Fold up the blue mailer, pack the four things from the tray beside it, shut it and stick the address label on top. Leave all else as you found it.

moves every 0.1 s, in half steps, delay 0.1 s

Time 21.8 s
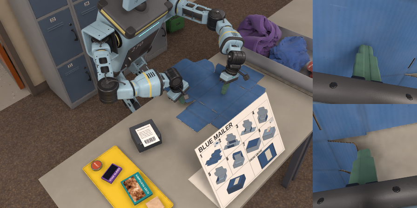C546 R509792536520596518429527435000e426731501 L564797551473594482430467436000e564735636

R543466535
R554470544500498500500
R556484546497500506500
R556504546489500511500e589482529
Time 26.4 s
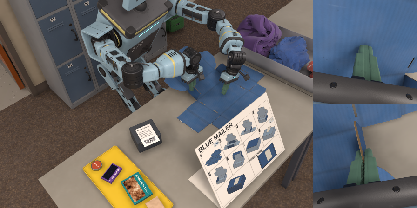C546 R523783548498600502426500432002e454721512 L565797551473594481430467436000e564735636

R527492473530502525500
R529496471529502527500
R527500473528502525500
R518502484515502514500
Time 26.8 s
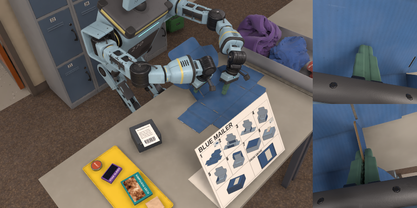C546 R528782543476594525426500432002e462725518 L565797551473594480430467437000e564735636

R511504493504502502500
hold
hold
R502502500493502493500 L510510505502500500500
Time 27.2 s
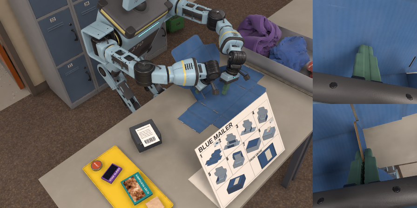C546 R529782542473591530426500432002e467727522 L565797551473594480430467437000e564735636

R498502504487502489500 L520496504500500498500
R495502508485502486500 L528486501496498498500
R491502509487500491500 L530472503494498497500
L545452527496498500500e521470530
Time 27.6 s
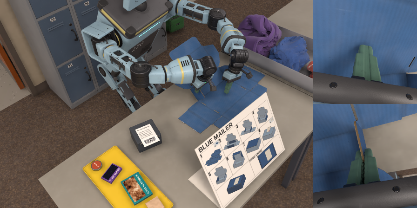C546 R529782543480595523426500433002e463725518 L568795551474594479430466437000e564735637

R496500502500502500500e498492498 L567440555498498502500
L579438573502492502500
R500500502 L581440577506488501500
L578450579510484499500
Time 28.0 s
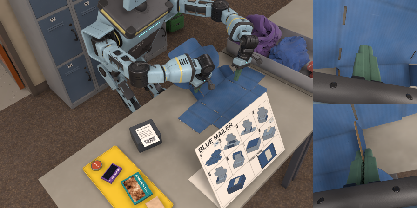C546 R528782544483597520426501433002e461723517 L584781563475594476433465434000e570728647

L580452581512480497500
L580454585512480497500
L575452588513478495500
L559448593513474491500
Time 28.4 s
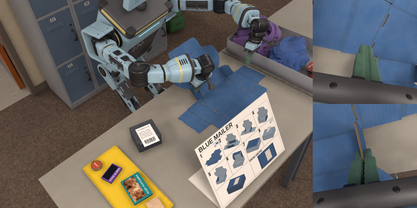C546 R528782544483597520426501433002e461723517 L601770582479596481443472422000e573721658

L540442601512472485500
R498500500500500502500e504500502 L515440606510470481500e505456609
L495438606510468477500
L483438605511468475500
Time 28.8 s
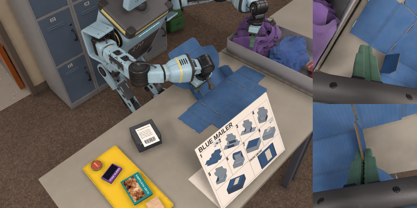C546 R528782544483597519426500433002e461723517 L608758604495599486460485410000e575713677

R500502500 L477440604511468475500
L477438604510468477500
L480442596510472479500
L488466559505482486500
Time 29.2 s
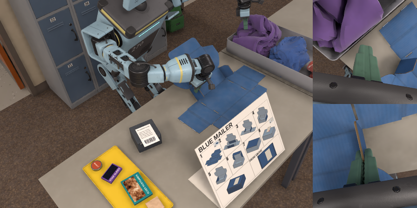C546 R528782544483597519426500433002e461723517 L604745625514599493479496402000e571708700

L496488520
L500500500502500500500
hold
hold
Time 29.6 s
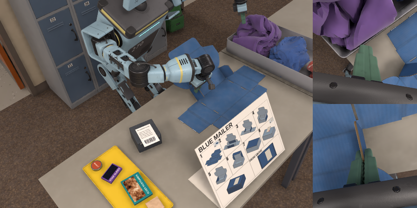C546 R528782544483597519426500433002e461723517 L602741633521598497487500401000e569707706

hold
R498500502
hold
R498502502
hold
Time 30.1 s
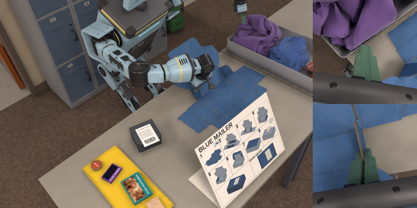C546 R528782544483597519426500433002e461723517 L602741633521598497487500401000e569707706

hold
hold
R477500530502512502500
R456500560502524502500
R450500571502528502500
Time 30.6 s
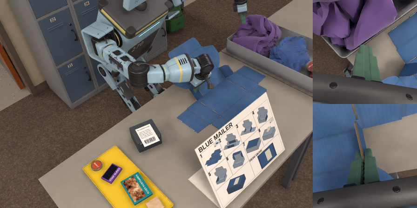C546 R526782546484597520423500436002e459723516 L602741633521598497487500401000e569707706

R452500571502530502500
R458500574502534502500
R464500577502540502500e489492493
R476500576502546502500
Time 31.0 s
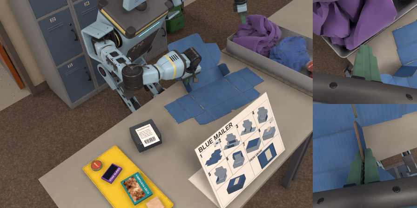C546 R515782562489597523410500456002e453723512 L602741633521598497487500401000e569707706

R488500573502550502500
R503500569502554502500
R512500562502554500500
R520500554502554500500
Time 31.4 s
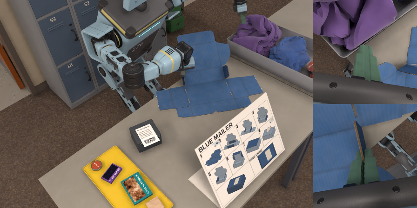C546 R513782579498597525400500492002e455721513 L602741633521598497487500401000e569707706

R529500549502554500500
R540500544502554500500e535486528
R548500539502554500500 Le498490500
R557500534502554500500
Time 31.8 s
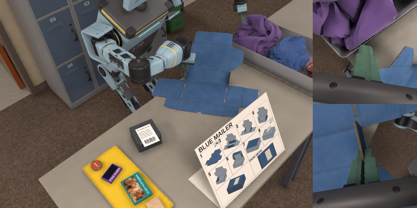C546 R519782590508597524405500532002e463719518 L602741633521598497487500401000e569708706

R562500527502554498500
R564500519500554498500
R567500509500554498500
R569500497500554498500
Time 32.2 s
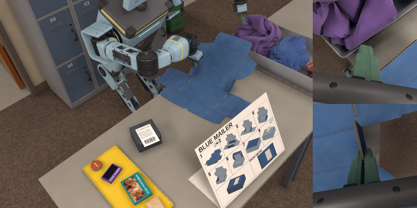C546 R532782596517597519427500568002e472717527 L602741633521598497487500401000e569706706

R568500487502554498500
R565500473500552498500
R560500460500552498500
R557500452500554498500
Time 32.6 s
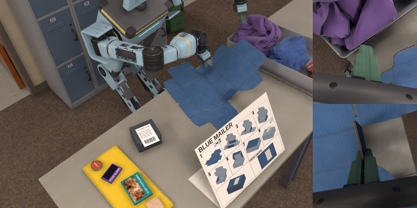C546 R547782593524597510460500592002e478716535 L602741633521598497487500401000e569706706

R556500445500554498500
R553500437500554498500
R549500431500552498500
R544500426500552498500
